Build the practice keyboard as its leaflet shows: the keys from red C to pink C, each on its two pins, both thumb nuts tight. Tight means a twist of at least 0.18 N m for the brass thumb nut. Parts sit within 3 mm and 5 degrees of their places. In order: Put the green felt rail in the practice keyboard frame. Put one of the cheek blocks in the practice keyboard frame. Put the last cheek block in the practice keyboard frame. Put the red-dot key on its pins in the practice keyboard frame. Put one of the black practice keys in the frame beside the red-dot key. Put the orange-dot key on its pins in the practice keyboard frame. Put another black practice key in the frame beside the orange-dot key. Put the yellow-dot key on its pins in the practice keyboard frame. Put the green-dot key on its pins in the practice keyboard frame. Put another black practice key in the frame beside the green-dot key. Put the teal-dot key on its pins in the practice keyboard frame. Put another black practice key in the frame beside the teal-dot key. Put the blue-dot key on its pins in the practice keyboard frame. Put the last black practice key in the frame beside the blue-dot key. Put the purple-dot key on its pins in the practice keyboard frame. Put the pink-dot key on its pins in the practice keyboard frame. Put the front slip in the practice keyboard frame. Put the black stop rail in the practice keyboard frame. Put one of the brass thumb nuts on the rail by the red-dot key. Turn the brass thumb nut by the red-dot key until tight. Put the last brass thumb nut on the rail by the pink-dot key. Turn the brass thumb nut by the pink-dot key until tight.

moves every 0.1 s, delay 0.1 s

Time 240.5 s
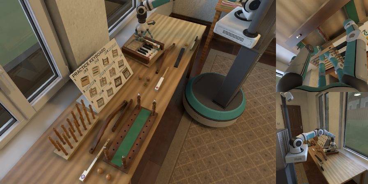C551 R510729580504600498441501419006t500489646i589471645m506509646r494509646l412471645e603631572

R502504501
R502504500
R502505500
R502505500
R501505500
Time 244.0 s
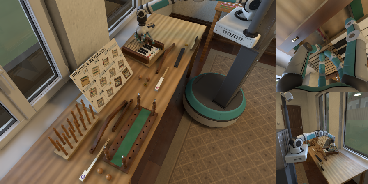C551 R510735580504600498442501419015t500484646i592470644m509513646r492512645l408470644e602635572

R507480500i504499498l496499498
R518477499i512496493r500500501l488496493
R529477498i515495491r499501501l485495490
R539478497i514495490l485496489
R545479496i510497492l491497493
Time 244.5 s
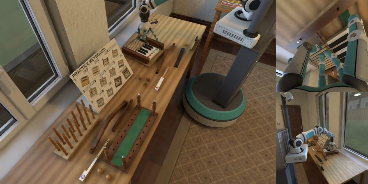C551 R518725579503600498442500419016t500484646i604466637m510513646r491513646l397466637e608612572

R550479496l493498494
R556479495
R559478495i504499496
R559477495i504498496l498499498
R554480495l497499497
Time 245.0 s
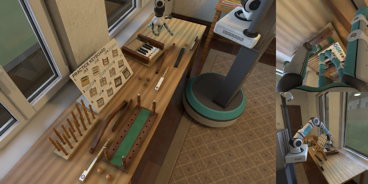C551 R544714577503600498442500419016t500484646i609465633m510513646r491513646l389464631e622589571

R546483496
R536488497
R526491498i503499497
R516495499
hold
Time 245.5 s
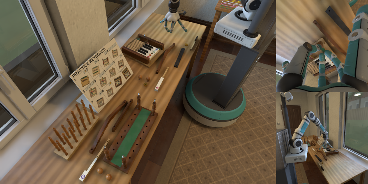C551 R566705575503600498442500419016t500484646i611464631m510513646r491513646l388464630e638574569

hold
hold
hold
hold
B500503500
B499507500
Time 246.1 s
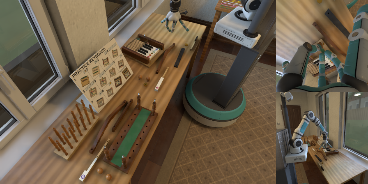C551 R567705575504600498442501419016t500484646i612463630m510513646r491513646l388464630e639573569

B498512500
B498517500
B497522500
B497526500
B496530500
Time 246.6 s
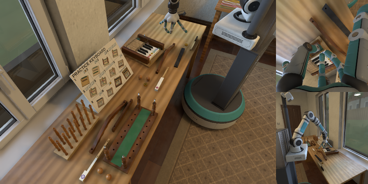C551 R562705569504600498442501419016t500484646i612463630m510513646r491513646l388464630e634573563

B496535499
B495540500
B494543501
B494545500
B494548500
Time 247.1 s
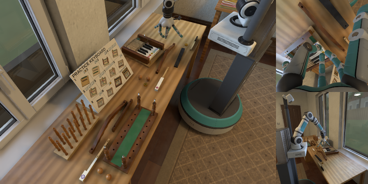C551 R549705551504600498442501419016t500484646i612463630m510513646r491513646l388464630e620573544

B494551500
B494554500
B493556500
B493558501
B493559501
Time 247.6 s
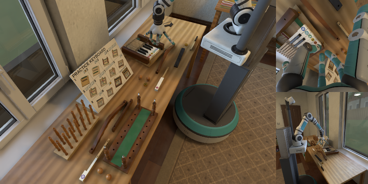C551 R532705528504600498442501419016t500484646i612463630m510513646r491513646l388464630e601573520

B493560500
B492561500
B491561501
B491560501
B490560501
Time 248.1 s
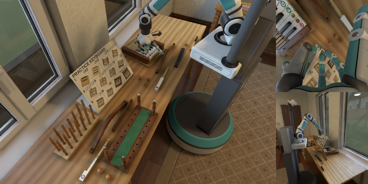C551 R512705505504600498442501419016t500484646i612463630m510513646r491513646l388464630e586573499

B490559501
B491557501
B493556500
B495554499
B496552499
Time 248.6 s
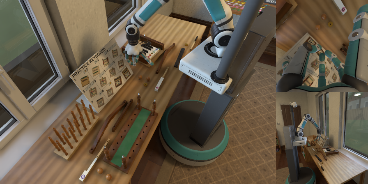C551 R493705476504600498442501419016t500484646i612463630m510513646r491513646l388464630e567571469

B496549499
B495546500
B495542500
B496538500
B496535500
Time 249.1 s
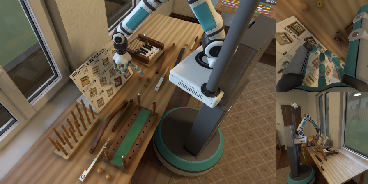C551 R477705456504600498442501419016t500484646i612463630m510513646r491513646l388464630e552571450

B496531500
B497526500
B498521500
B498517500
B498512500
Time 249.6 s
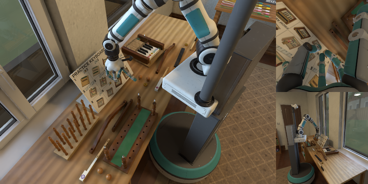C551 R468705445504600498442501419016t500484646i612463630m510513646r491513646l388464630e544571439

B499508500
hold
hold
hold
hold
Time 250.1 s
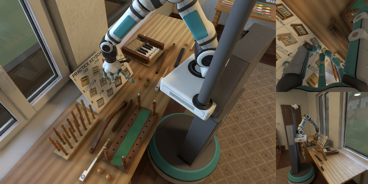C551 R467705443504600498442501419016t500484646i612463630m510513646r491513646l388464630e542571437

hold
R509502507500503500500t500497500m501502500r498502500
R518503515500506500500t500494500m503505500r496505500
R528505525500510500500t500493500m504505500r496506500
R536506532500515500500
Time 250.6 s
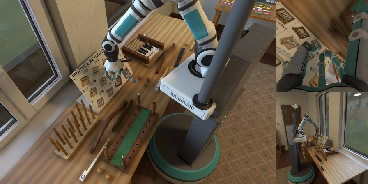C551 R470706445504600498438501421020t500482646i612463630m511515646r489515646l388464630e544570439

R543507538500522501500
R548508543500528501500
R551509545501533500500
R551510546501537499500
R549510546501540499500
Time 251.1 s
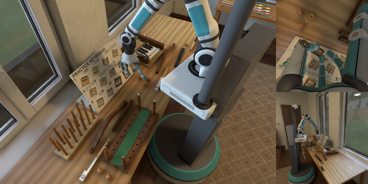C551 R495710469501600497408500462030t500477646i612463630m514519646r486519646l388464630e556565449

R549509547500543500500
R550509546501546500500
R550509546501548499500
R548509544501549499500
R548509543501549499500
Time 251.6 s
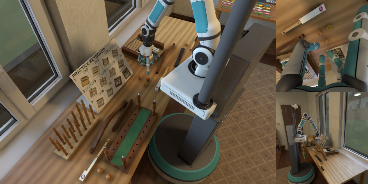C551 R521715493499600497410500544030t500477646i612463630m514519646r486519646l388464630e564565460

R547508542501549499500
R545508542500549499500
R545509542500549499500
R545510542501549499500
R544509542501550499500
